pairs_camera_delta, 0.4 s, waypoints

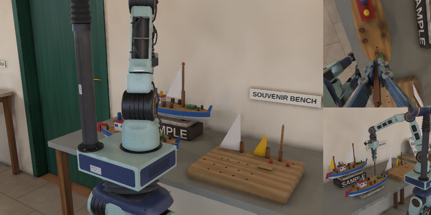R -63 -73 1561, 1 97 26, 57 -22 79, 7. Base. Camera 609, -1 -96 -26

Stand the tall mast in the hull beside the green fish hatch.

position x=-2 y=+3 z=+1 rotation rx=+0.2 ry=-0.1 rz=+0.1 grip=-6 | base forward=+0 left=+0 turn_left=+0.0
